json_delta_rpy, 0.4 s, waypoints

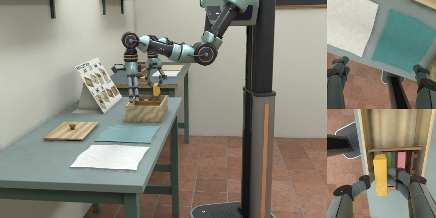R 384 -239 158, -8 2 -100, 95 -30 -8, 20, tips 0 -20 145, 12 17 147, -12 17 146. L 553 240 203, 0 0 -100, 0 -100 0, 126, tips 0 75 145, 12 -74 147, -12 -74 147. Base. Camera 689 1936 563, -15 -96 -24, -99 16 -2

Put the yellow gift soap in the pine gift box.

{"right": {"position": {"x": -14.3, "y": 3.6, "z": -39.5}, "rotation": {"roll": 2.3, "pitch": 7.1, "yaw": 0.2}, "grip": 0.04, "thumb": {"thumb_x": 0.0, "thumb_y": 13.4, "thumb_z": -5.1}, "index": {"index_x": 0.0, "index_y": -10.8, "index_z": -3.8}, "middle": {"middle_x": 0.0, "middle_y": -9.5, "middle_z": -3.1}}, "left": {"position": {"x": 0.3, "y": -0.2, "z": -0.2}, "rotation": {"roll": 0.0, "pitch": 0.1, "yaw": 0.0}}, "base": {"forward": -0.1, "left": 0.0, "turn_left": 0.0}}
